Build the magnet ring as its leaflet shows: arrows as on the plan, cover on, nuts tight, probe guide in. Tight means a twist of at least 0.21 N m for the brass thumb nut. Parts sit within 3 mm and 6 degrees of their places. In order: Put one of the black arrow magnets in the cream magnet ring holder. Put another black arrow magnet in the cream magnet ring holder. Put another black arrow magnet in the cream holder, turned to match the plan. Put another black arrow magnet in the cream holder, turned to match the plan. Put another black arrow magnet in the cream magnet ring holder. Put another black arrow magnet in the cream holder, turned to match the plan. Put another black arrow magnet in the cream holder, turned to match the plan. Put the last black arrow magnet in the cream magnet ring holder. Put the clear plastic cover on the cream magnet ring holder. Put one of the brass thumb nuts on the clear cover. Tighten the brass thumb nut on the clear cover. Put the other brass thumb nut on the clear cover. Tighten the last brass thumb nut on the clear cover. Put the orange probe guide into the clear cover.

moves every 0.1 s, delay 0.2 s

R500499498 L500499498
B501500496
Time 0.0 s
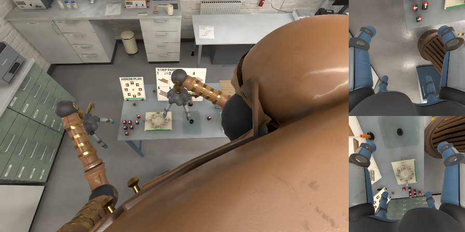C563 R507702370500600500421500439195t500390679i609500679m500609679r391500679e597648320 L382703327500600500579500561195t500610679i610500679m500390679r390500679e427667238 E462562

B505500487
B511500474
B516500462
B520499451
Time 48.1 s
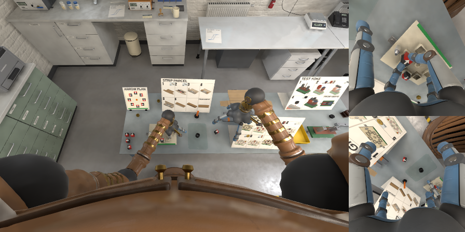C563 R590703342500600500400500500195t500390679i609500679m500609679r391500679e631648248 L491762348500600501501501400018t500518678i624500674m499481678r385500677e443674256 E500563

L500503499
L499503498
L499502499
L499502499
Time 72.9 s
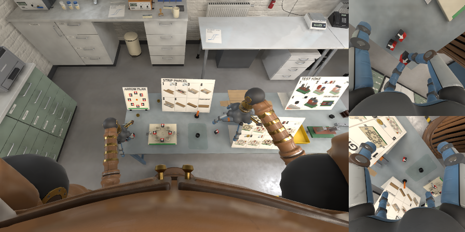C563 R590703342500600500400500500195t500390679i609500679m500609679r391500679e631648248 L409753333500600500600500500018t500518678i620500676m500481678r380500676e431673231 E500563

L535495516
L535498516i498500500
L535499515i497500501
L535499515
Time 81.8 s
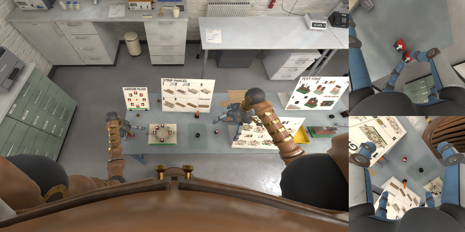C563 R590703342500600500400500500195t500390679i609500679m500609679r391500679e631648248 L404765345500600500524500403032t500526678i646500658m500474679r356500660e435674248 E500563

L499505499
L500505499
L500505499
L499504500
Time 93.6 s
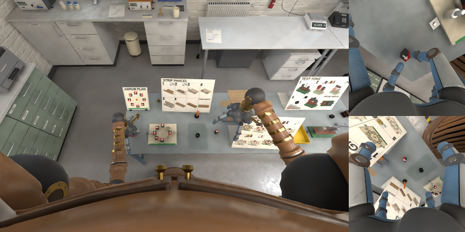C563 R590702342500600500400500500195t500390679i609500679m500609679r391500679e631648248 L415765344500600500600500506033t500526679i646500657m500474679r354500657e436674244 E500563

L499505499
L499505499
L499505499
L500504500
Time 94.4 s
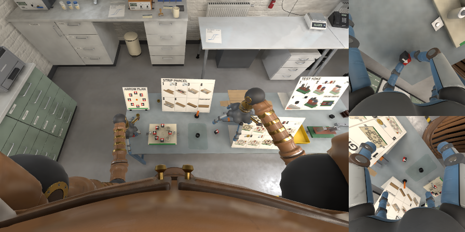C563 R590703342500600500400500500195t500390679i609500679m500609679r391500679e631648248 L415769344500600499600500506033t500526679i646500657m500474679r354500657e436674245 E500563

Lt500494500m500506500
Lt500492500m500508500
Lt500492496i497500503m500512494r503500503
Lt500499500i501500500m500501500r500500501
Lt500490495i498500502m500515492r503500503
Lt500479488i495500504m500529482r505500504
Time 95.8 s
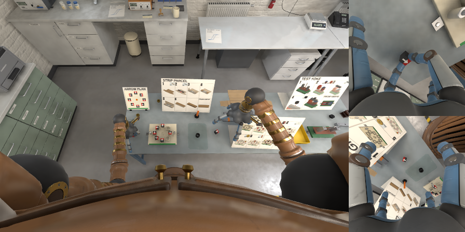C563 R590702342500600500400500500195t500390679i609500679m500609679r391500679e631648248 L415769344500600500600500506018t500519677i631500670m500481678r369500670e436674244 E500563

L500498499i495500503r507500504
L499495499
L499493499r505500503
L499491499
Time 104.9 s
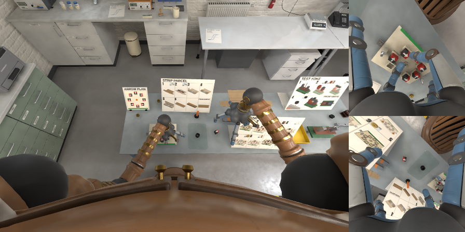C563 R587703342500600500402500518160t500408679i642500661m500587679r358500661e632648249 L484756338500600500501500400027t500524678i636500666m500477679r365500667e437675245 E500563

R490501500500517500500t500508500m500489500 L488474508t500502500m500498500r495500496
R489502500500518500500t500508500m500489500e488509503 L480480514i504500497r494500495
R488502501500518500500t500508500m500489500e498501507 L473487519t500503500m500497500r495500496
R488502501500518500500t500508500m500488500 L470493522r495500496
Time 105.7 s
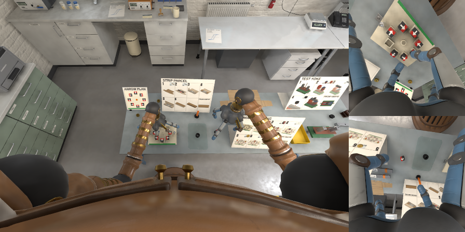C563 R578706344499600500426500567112t500428679i642500661m500560679r358500661e623655252 L466743352500600500501500400037t500529678i646500658m500472679r356500659e439674251 E500563

R483507501500519500500t500512500m500487500 L470499521t500503500m500496500
R484509502500518500500t500512500m500487500 L469500521m500497500
R486510502500518500500t500513500m500493500 L469499522
R487511502501518500500t500513499m500491499 L470499522
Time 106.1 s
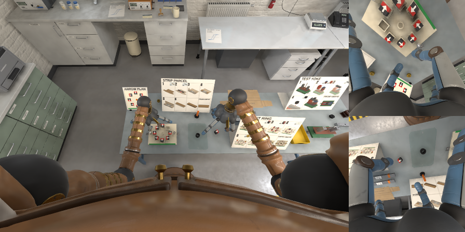C563 R572709345499600500448500586082t500442679i642500661m500544679r358500661e611661252 L453743362500600500501500400044t500532678i646500658m500469679r354500658e441674258 E500563

R489513502501518499500t500513499m500492499 L470499522
R491514501500518499500t500513500m500488500e480508499 L469499521
R493514501500518500500t500511500m500495500 L469499521
R496515501500518500500t500512500m500495500 L471498521
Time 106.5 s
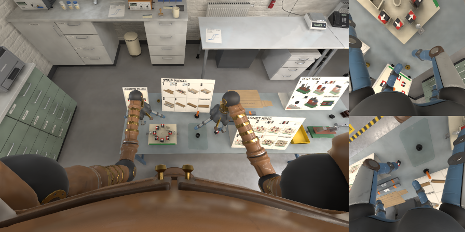C563 R567714347500600500472500596058t500457679i642500661m500535679r358500661e603665250 L441743370500600499501499400045t500532678i646500658m500468679r354500657e442673265 E500563

R498516501500519500500t500503499i503500497m500494498r497500497 L473498520
R501516501500519499500t500510495i501500499m500479491r499500499 L476499518
R501516501501518500500t500504500i504500496m500499500r496500496 L479499515
R502516501501518500500t500507498i503500497m500494497r497500497e490504498 L482499512
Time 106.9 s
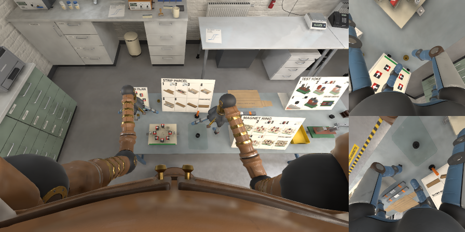C563 R567723348500600499504501600033t500470677i641500662m500523676r359500662e593669248 L428743381500600500501500400045t500532678i646500658m500468679r354500657e442670278 E500563

R503516500500518500500t500495503i505500495m500510505r495500495 L484499510
R503516500500518500500t500499501m500503502 L488500507e502496513
R503516501500518500500t500498502i505500496m500507503r495500496 L491499506
R504516501501519499500m500503501 L494499504
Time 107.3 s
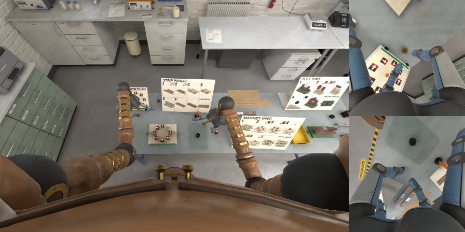C563 R566731348499600500529500596032t500472678i641500662m500523677r359500662e589671246 L420744386500600500500500400045t500532678i646500658m500468679r354500657e439669283 E500563

R506516500501519499500i505500496r495500496 L496499502
R507515500500518500500i504500496r496500496
R507514500500518500500i502500498r498500498e491502502
R509513500500518500500
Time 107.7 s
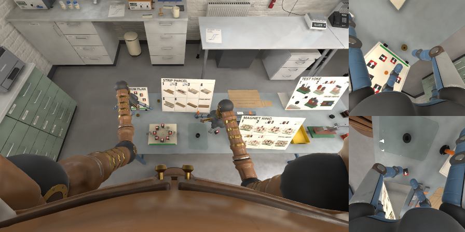C563 R569739349500600500559500581035t500472679i645500659m500527679r355500659e582673245 L418744388500600500500500400045t500532678i646500658m500468679r354500657e440668286 E500563

R511513500501518500500
R513511500501517500500
R514508500500515500500
R515507498500512500500
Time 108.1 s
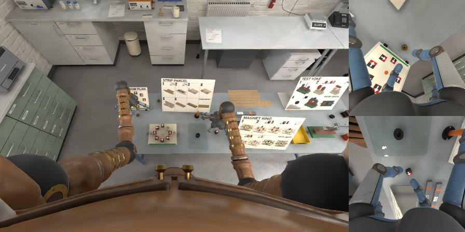C563 R573745350500600500577500564036t500472679i646500658m500527679r354500657e580673245 L418744388500600500500500400045t500532678i646500658m500468679r354500657e440668286 E500563

R515507498501511499500
R513507499501509499500
R511508499500507500500
R509509499500505500500
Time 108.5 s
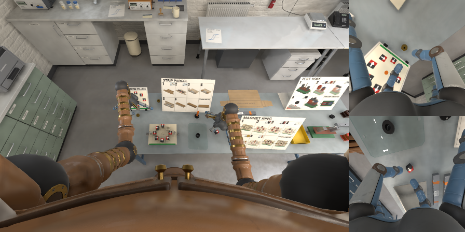C563 R580748350500600500588500548036t500472679i646500657m500527679r354500657e578674245 L418744388500600500500500400045t500532678i646500658m500468679r354500657e440668286 E500563

R507510499500503500500e499500503 L499500499
R506510499
R505510498
R504509498
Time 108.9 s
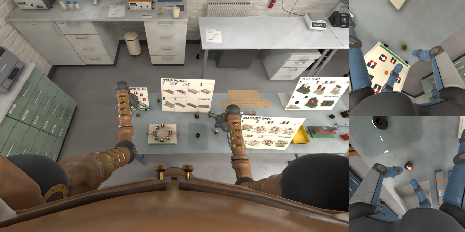C563 R584753350499600500591501542036t500472679i646500657m500527679r354500657e577674246 L418745388500600500500500400045t500532678i646500658m500468679r354500657e440668286 E500563

R502508499
R501507499
R500506499
R500505499
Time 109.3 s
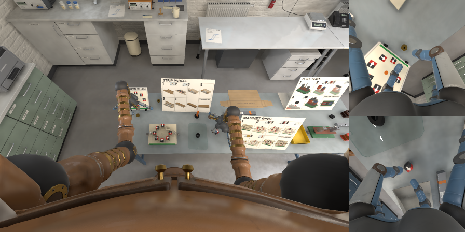C563 R587756350499600500591501542036t500472679i646500657m500527679r354500657e578673247 L419743387500600500501500400045t500532678i646500658m500468679r354500657e441667286 E500563

R500504499
R500503499
R499502499
R499501499
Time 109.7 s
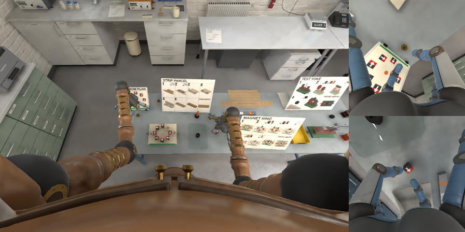C563 R587758350500600500591500542036t500472679i646500657m500527679r354500657e577673247 L419743387500600500501500400045t500532678i646500658m500468679r354500657e441667286 E500563

hold
R500500498
hold
hold
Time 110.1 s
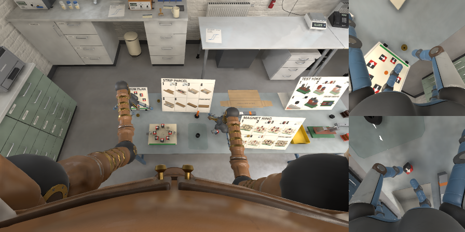C563 R587759350500600500591500542036t500472679i646500657m500527679r354500657e577673247 L419743387500600500501500400045t500532678i646500658m500468679r354500657e441667286 E500563

hold
hold
R499499499
R499498498
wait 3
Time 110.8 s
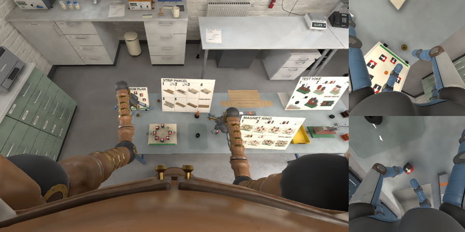C563 R587759350500600500591500542036t500472679i646500657m500527679r354500657e578673247 L419743387500600500501500400045t500532678i646500658m500468679r354500657e441667286 E500563

R500500499
R500502499
R499503499
R499504499
R499505499
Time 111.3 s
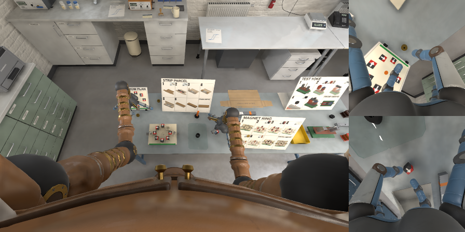C563 R587760350500600500591500542036t500472679i646500657m500527679r354500657e577673247 L419743388500600500501500400045t500532678i646500658m500468679r354500657e441667286 E500563

R500505499
R500504499500500499500
R500505498
R499505498
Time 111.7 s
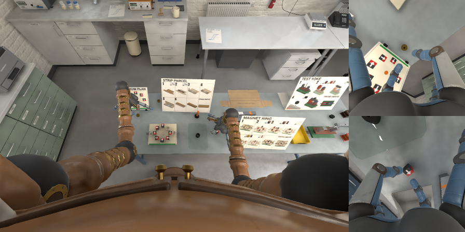C563 R587762350500600500591500542036t500472679i646500657m500527679r354500657e576673248 L419743387500600500501500400045t500532678i646500658m500468679r354500657e441667286 E500563

R500504499
R500504499
R499505499
R499505499
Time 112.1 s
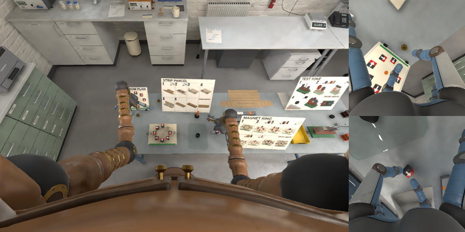C563 R587765350500600500591500542036t500472679i646500657m500527679r354500657e575673248 L419743387500600500501500400045t500532678i646500658m500468679r354500657e441667286 E500563

R500504499
R500504499
R500504499
hold
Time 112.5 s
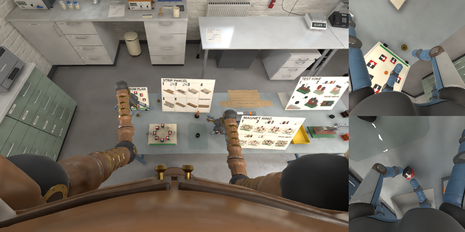C563 R587767350500600500591500542036t500472679i646500657m500527679r354500657e574673249 L419743387500600500501500400045t500532678i646500658m500468679r354500657e441667286 E500563

R500500498
hold
hold
hold
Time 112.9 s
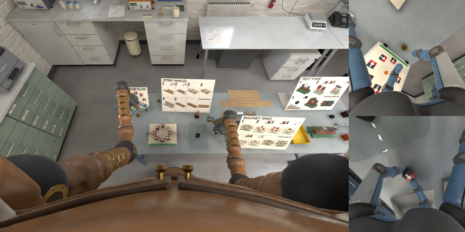C563 R587768350500600500591500542036t500472679i646500657m500527679r354500657e574673249 L419743387500600500501500400045t500532678i646500658m500468679r354500657e441667286 E500563

Rt500505500m500495500
Rt500510500m500490500
Rt500504499m500497498
Rt500511494i496500504m500483491r504500504
Rt500520487i493500506m500470480r507500506
Rt500528482i492500506m500461472r508500506
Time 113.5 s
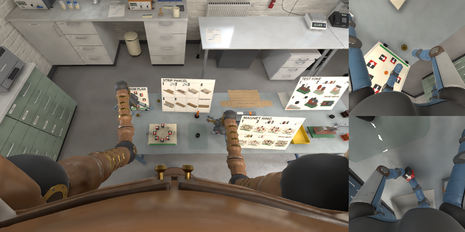C563 R587768350500600500591500542023t500479679i646500657m500521679r354500657e574673249 L419743387500600500501500400045t500532678i646500658m500468679r354500657e441667286 E500563

Ri492500506m500463474r508500506
Ri492500506r508500506
Ri492500505r508500505
Ri492500505m500463473r508500505
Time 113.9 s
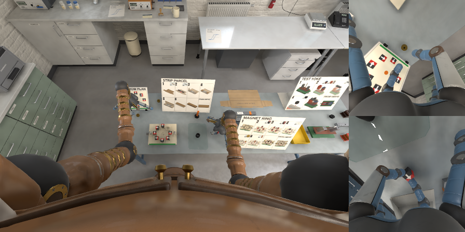C563 R587768350500600500591500542018t500481677i637500665m500518676r363500665e574673249 L419743387500600500501500400045t500532678i646500658m500468679r354500657e441667286 E500563

Ri492500505r508500505
Ri492500505r508500505
R499497499i491500505r509500505
R499494499
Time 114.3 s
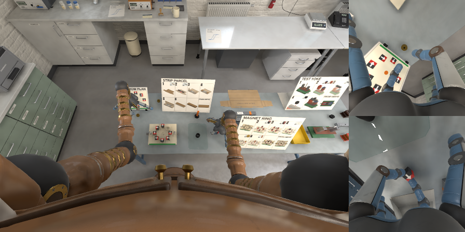C563 R587768350500600500591500542018t500481677i628500671m500518677r372500671e574673249 L419743387500600500501500400045t500532678i646500658m500468679r354500657e441667286 E500563

R500491499
R500488499i496500502r504500502
R499484499
R499481498e506499498
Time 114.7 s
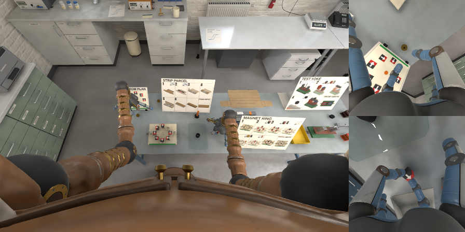C563 R587766350500600500591500542018t500481677i619500676m500518677r381500676e575673248 L419743387500600500501500400045t500532678i646500658m500468679r354500657e441667286 E500563

R500478498
R499474498500501500500
R496471499500502501500
R489472500500502501500
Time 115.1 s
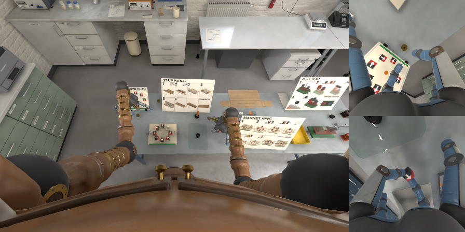C563 R587758350501600500591499542018t500481677i616500677m500518677r384500677e578673246 L419743387500600500501500400045t500532678i646500658m500468679r354500657e441667286 E500563

R478475501500503500500
R468481501501504500500
R461490501501504500500e495501504
R459497502500504500500
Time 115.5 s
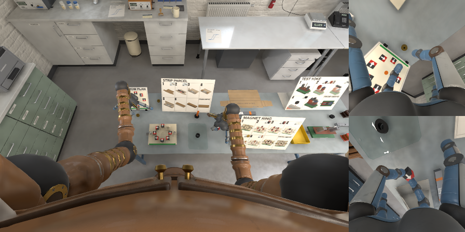C563 R582746350500600501592500539018t500481677i616500677m500518677r384500677e578673245 L419743388500600500501500400045t500532678i646500658m500468679r354500657e441667286 E500563

R458500503500505501500
R458500502500505501500
R458500502501504501500
R458500501501504501500
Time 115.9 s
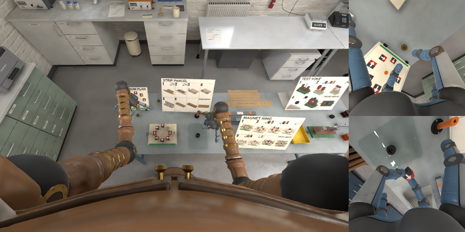C563 R564744352500600502595500532018t500481677i616500677m500518677r384500677e575673247 L419743388500600500501500400045t500532678i646500658m500468679r354500657e441667286 E500563

R459499501501505501500
R459499503501505501500
R458499503500505501500
R458500502500504501500 L500499499
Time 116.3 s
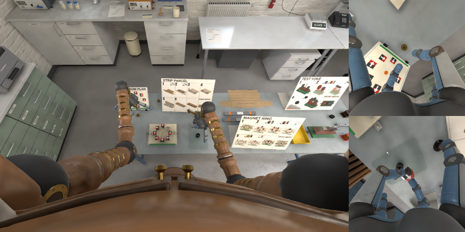C563 R542746353499600503597500524018t500481677i616500677m500518677r384500677e566675250 L418745388500600500500500400045t500532678i646500658m500468679r354500657e440668286 E500563

R459500502501504501500
R459499502501505501500
R458499502501505501500
R458499502501504500500
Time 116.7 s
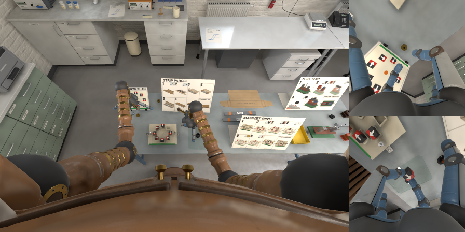C563 R526746355498600503598501518018t500481677i616500677m500518677r384500677e560675253 L418745388500600500500500400045t500532678i646500658m500468679r354500657e440668286 E500563

R460499502501504500500
R460500502501505501500
R462500501501505501500e473496508
R464502501501504501500
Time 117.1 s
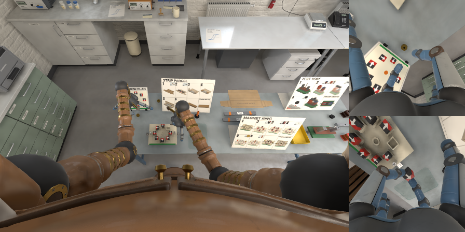C563 R506745356498600504600501510018t500481677i616500677m500518677r384500677e549673259 L419743387500600500501500400045t500532678i646500658m500468679r354500657e442667285 E500563

R469508500501504501500
R478514501t500527482i499500500m500464474r501500500
R485518500501502501500
R491519500501502501500
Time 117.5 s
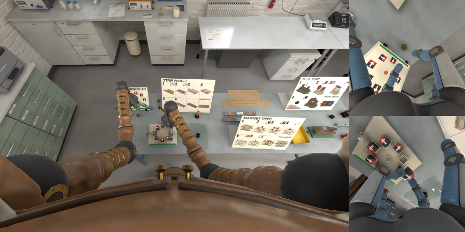C563 R492747357498600505600502503018t500481677i616500677m500518677r384500677e542672261 L419743387500600500501500400045t500532678i646500658m500468679r354500657e442667285 E500563

R497518499
R499515499
R500512499
R501508499
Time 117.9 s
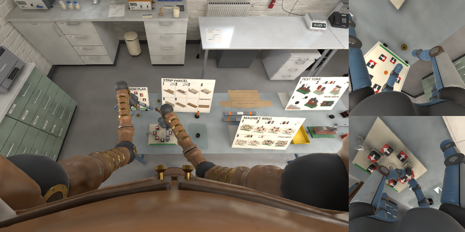C563 R487757358498600505600502501018t500481677i615500677m500518677r385500677e537671263 L419743387500600500501500400045t500532678i646500658m500468679r354500657e442667285 E500563

R501505498
hold
R501500499
hold
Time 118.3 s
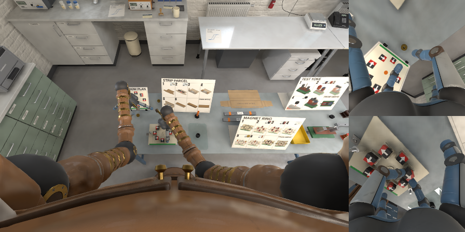C563 R487761358498600506600502501018t500481677i615500677m500518677r385500677e537671263 L419743387500600500501500400045t500532678i646500658m500468679r354500657e442667285 E500563

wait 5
R502499499
R503499499
hold
hold
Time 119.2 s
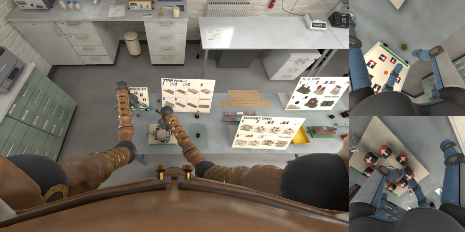C563 R487761358497600506600502501018t500481677i615500677m500518677r385500677e537671263 L419743387500600500501500400045t500532678i646500658m500468679r354500657e442667285 E500563

hold
R501500498500501499500
hold
R502501498500500499500
hold
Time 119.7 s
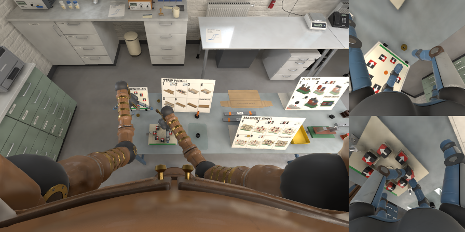C563 R487761358498600506600502500018t500481677i615500677m500518677r385500677e537671263 L419743387500600500501500400045t500532678i646500658m500468679r354500657e442667285 E500563

R502500499500500499500
R501500499
hold
hold
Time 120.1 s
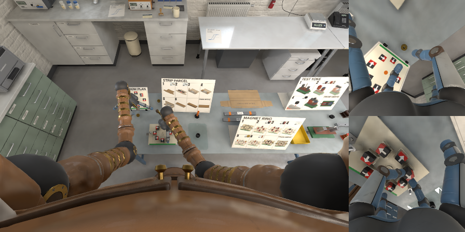C563 R488762357500600505600500500018t500481677i615500677m500518677r385500677e537670263 L419743387500600500501500400045t500532678i646500658m500468679r354500657e442667285 E500563

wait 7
R500499499
hold
hold
R501500499
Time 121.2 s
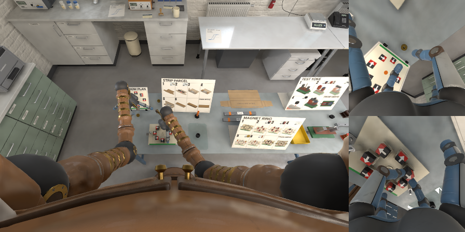C563 R488762357500600506600500500018t500481677i615500677m500518677r385500677e536670263 L419743387500600500501500400045t500532678i646500658m500468679r354500657e442667285 E500563

R501501499
R501501499
R501502499
R501502499
R501502498
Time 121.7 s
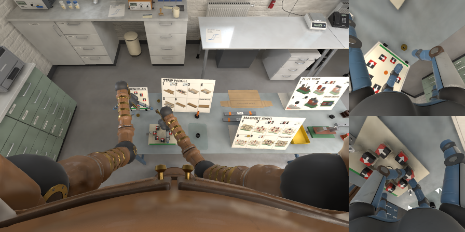C563 R487763357500600506600500500018t500481677i615500677m500518677r385500677e536670263 L419743387500600500501500400045t500532678i646500658m500468679r354500657e442667285 E500563

R501502498
R501503499t500528481m500464475
R500502499
hold
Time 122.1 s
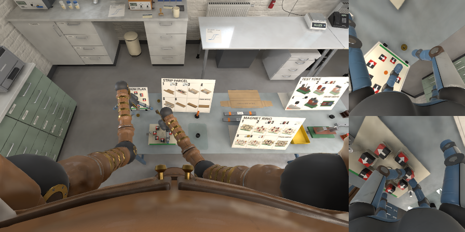C563 R488764357500600505600500500018t500481677i615500677m500518677r385500677e536670264 L419743387500600500501500400045t500532678i646500658m500468679r354500657e442667285 E500563

R501499499
hold
Rt500526482m500462473
Rt500515491m500477487
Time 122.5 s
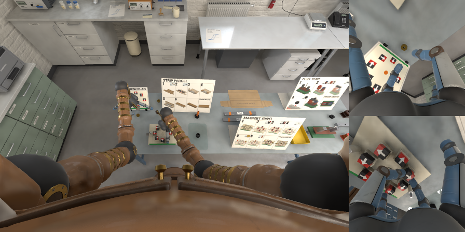C563 R487765357500600506600500500018t500482677i615500677m500519678r385500677e536670264 L419743387500600500501500400045t500532678i646500658m500468679r354500657e442667285 E500563

Rt500501499m500498499
Rt500499500m500501500
Rt500499500
Rt500499499m500501499
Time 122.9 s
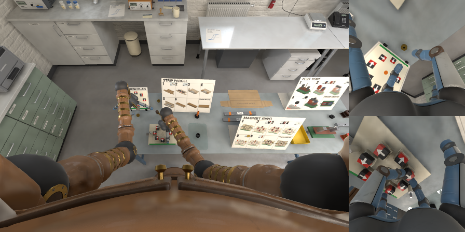C563 R487765357500600506600500500022t500480677i615500677m500521679r385500677e536670264 L419743387500600500501500400045t500532678i646500658m500468679r354500657e442667285 E500563

hold
hold
hold
R501500499
